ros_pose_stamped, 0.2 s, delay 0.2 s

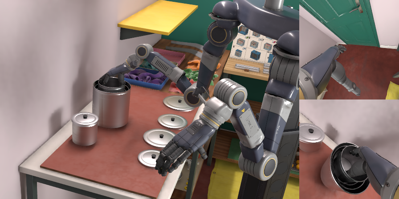R 436 -490 172, 6 1 -100, 89 -46 5, 83, tips 12 9 127, 21 106 124, 4 109 124, -13 110 120, -27 104 102. L 456 301 301, 0 0 -100, -98 -19 0, 96, tips 15 29 113, 21 -123 113, 4 -123 114, -13 -124 111, -29 -119 91. Base. Camera 896 1106 910, -34 -84 -42, -94 33 9
right_pose: {position: {x: 0.4358, y: -0.4903, z: 0.1719}, orientation: {x: 0.853, y: 0.521, z: 0.030, w: 0.010}}
right_gripper: {position: 0.0830}
right_thumb: {thumb_x: 0.0122, thumb_y: 0.0092, thumb_z: 0.1272}
right_index: {index_x: 0.0205, index_y: 0.1056, index_z: 0.1242}
right_middle: {middle_x: 0.0039, middle_y: 0.1087, middle_z: 0.1244}
right_ring: {ring_x: -0.0126, ring_y: 0.1098, ring_z: 0.1198}
right_little: {little_x: -0.0268, little_y: 0.1043, little_z: 0.1022}
left_pose: {position: {x: 0.4555, y: 0.3010, z: 0.3014}, orientation: {x: 0.770, y: -0.638, z: 0.001, w: 0.002}}
left_gripper: {position: 0.0960}
left_thumb: {thumb_x: 0.0149, thumb_y: 0.0293, thumb_z: 0.1130}
left_index: {index_x: 0.0211, index_y: -0.1227, index_z: 0.1131}
left_middle: {middle_x: 0.0037, middle_y: -0.1232, middle_z: 0.1140}
left_ring: {ring_x: -0.0125, ring_y: -0.1236, ring_z: 0.1106}
left_little: {little_x: -0.0288, little_y: -0.1185, little_z: 0.0909}
base: {forward: 0.0000, left: 0.0000, turn_left: 0.000}

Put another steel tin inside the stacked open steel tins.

right_pose: {position: {x: 0.4352, y: -0.4905, z: 0.1300}, orientation: {x: 0.853, y: 0.521, z: 0.031, w: 0.012}}
right_gripper: {position: 0.0960}
right_thumb: {thumb_x: 0.0222, thumb_y: -0.0377, thumb_z: 0.1083}
right_index: {index_x: 0.0210, index_y: 0.1097, index_z: 0.1220}
right_middle: {middle_x: 0.0029, middle_y: 0.1385, middle_z: 0.1103}
right_ring: {ring_x: -0.0135, ring_y: 0.1120, ring_z: 0.1189}
right_little: {little_x: -0.0318, little_y: 0.1133, little_z: 0.0942}
left_pose: {position: {x: 0.4556, y: 0.3010, z: 0.3014}, orientation: {x: 0.770, y: -0.638, z: 0.001, w: 0.002}}
left_thumb: {thumb_x: 0.0144, thumb_y: 0.0295, thumb_z: 0.1128}
left_index: {index_x: 0.0211, index_y: -0.1225, index_z: 0.1132}
left_middle: {middle_x: 0.0037, middle_y: -0.1232, middle_z: 0.1139}
left_ring: {ring_x: -0.0125, ring_y: -0.1234, ring_z: 0.1107}
left_little: {little_x: -0.0292, little_y: -0.1198, little_z: 0.0895}
base: {forward: -0.0001, left: 0.0000, turn_left: 0.000}
